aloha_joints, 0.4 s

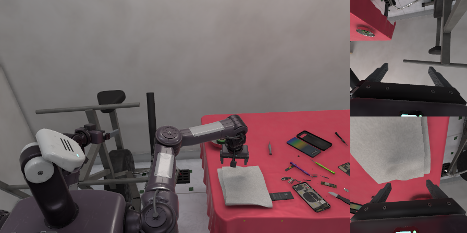R joints 101 0 103 71 71 -5 -153, 584 -522 69, 36 -6 -93, 16 99 0, 96. L joints 27 -9 -19 125 6 -85 -4, 575 40 303, 87 -32 -37, 34 94 0, 110. Torso joints 525. Camera -370 -326 940, 85 5 -53, 1 -100 -9
[0.471, -0.151, -0.339, 2.180, 0.099, -1.480, -0.067, 1.00, 1.756, 0.006, 1.799, 1.239, 1.243, -0.083, -2.670, 0.87, 0.525]

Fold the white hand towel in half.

[0.471, -0.150, -0.340, 2.180, 0.100, -1.480, -0.066, 1.00, 1.706, -0.018, 1.813, 1.153, 1.275, -0.021, -2.641, 0.40, 0.525]
